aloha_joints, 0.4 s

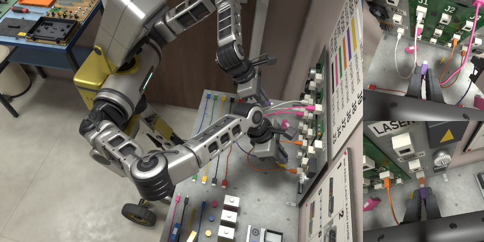R joints 114 31 -107 93 -101 68 -116, 579 -117 151, 57 2 -82, 3 -100 0, 10. L joints 125 17 -102 97 -90 82 -95, 492 28 214, 55 6 -83, 11 -99 0, 10. Torso joints 331. Base. Camera 491 -594 939, -25 54 -81, 94 32 -8
[2.185, 0.296, -1.780, 1.695, -1.575, 1.428, -1.656, 0.09, 1.992, 0.533, -1.861, 1.624, -1.758, 1.181, -2.017, 0.09, 0.331, 0.000, 0.000, 0.000]

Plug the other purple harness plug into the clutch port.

[1.979, 0.218, -1.885, 1.526, -1.745, 1.251, -1.722, 0.00, 1.972, 0.511, -1.852, 1.562, -1.745, 1.156, -2.088, 0.00, 0.331, 0.000, 0.000, 0.000]
